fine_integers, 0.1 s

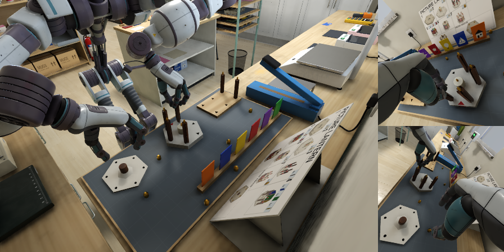R 742 -326 214, 0 0 -100, 17 99 0, 62, tips 21 17 153, 30 99 155, 5 99 155. L 610 -21 136, 1 4 -100, -89 -46 -2, 1, tips 21 -45 153, 30 -58 152, 5 -75 154. Base. Camera 1161 -437 610, -57 49 -66, 70 71 -7
74219,-32596,21410,2676,31299,2,6176,2106,1675,15322,2991,9900,15459,548,9881,15454,61034,-2132,13588,-26507,16212,204,106,2144,-4513,15274,3037,-5808,15249,533,-7511,15447,0,0,0

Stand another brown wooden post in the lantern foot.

74223,-32598,21407,2676,31298,2,6199,2105,1653,15321,2988,9843,15458,551,9884,15449,61032,-2135,13291,-26510,16209,205,0,1923,-6249,14675,2929,-5009,14891,636,-6231,14865,-6,-7,-2
